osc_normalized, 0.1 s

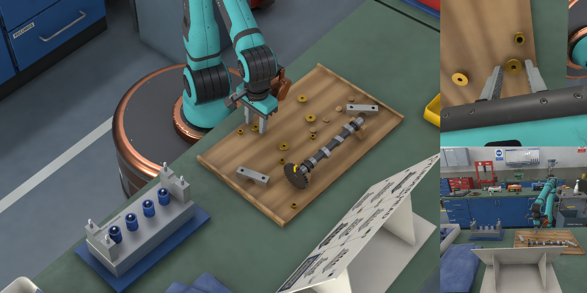R 371 -310 30, 0 0 -100, -94 34 0, 39. Camera 888 -1549 1533, -29 57 -77, 90 43 -2

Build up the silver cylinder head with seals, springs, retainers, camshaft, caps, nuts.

[0.000, 0.000, 0.000, 0.000, 0.000, 0.000, 0.29]
